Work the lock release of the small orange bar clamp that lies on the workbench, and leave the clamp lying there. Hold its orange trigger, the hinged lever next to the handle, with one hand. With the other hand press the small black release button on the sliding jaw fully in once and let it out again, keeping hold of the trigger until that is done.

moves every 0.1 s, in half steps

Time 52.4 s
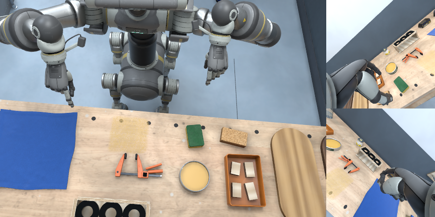C566 R440686345504599511503511401000t527565579i524592602m504534553r492531550l481532546e381683400 L548686362495600496499504600034t513492604i513429605m505463562r492466556l482468550e611689413

R543540437511490493500e534514457 L447548420494492506500t500489500i500511500
R544542439511490493500 L449552421494490506500t500490500i500511500
R544544441511490493500 L453554422494490506500t500491500i500511500
R543546443510490495500 L452558424494492506500t500491500i500504500
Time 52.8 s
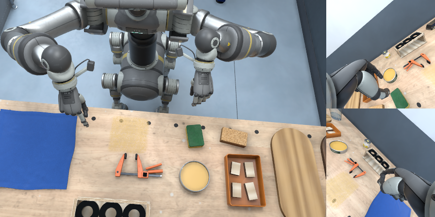C566 R449694334507598519510518402000t527565579i524592602m504534553r492531550l481532546e389686391 L538696347492599492492507599017t513482605i513441605m505463562r492466556l482468550e605691403

R545550444510490495500 L454562427494492506500t500497500i500504500
R546550446511490493500 L455564427495492507500t500497500e472516458
R546552448513490494500 L457566430495490507500t500496499i500506499l500499499
R545554450513490494500 L458570432494490506500t502480494i503520493m500500498r500500498l501499498
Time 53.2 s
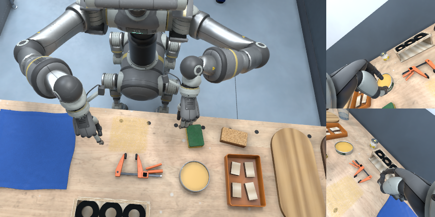C566 R460706321509595530519528406000t527565579i524592602m504534553r492531550l481532546e400691382 L528712329488598487485511598008t513475604i513447605m505463562r491466556l482467550e599695393

R546556453511490493500 L459576435494492506500t500498499i500502499m500501500r500500499l501500500
R546558454510490495500 L462580438494492506500t501489496i501510496m500500499r500500499l500500499
R545560456510490495500 L463582443494490506500t499509503i498490504m500500501r500500501l500500501e467532467
R544562460511490493500 L468586446494490506500i498492503e470534470
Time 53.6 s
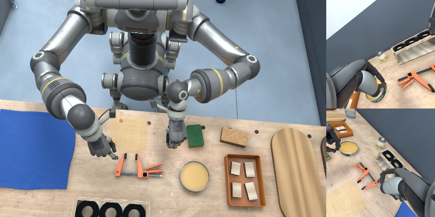C566 R470719312511592539528535410000t527565579i524592602m504534553r492531550l481532546e412696375 L519729315484597482477514596000t513469603i514452604m505463562r492466555l482467549e592702384

R542564464511490493500 L470588452494492506500e471540473
R538566469510492495500 L476590460494492506500e476546479
R534560476510492495500 L483582471494492504500e479542486
R525548488508492496500 L488568485496494505500i500499500e488534492
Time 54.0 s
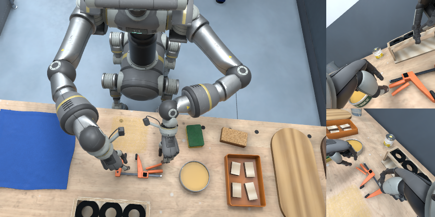C566 R478731306511588546534540415000t527565579i524592602m504534553r492531550l481532546e425702371 L515746308482596478472516595008t513475605i513446606m505463562r492466556l482467550e586711379

R519538494505494498500 L493552491497496503500
R512528496 L498538495
R505514498501500498500 L501522498499498502500
R504506501501500498500 L501508503
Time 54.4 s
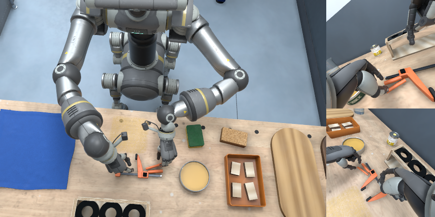C566 R480737306512586549537542417000t527565579i524592602m504534553r492531550l481532546e429705370 L514754307481595476469517594009t513476605i513446606m505463562r492466556l482467550e585715379

hold
hold
hold
L500498500
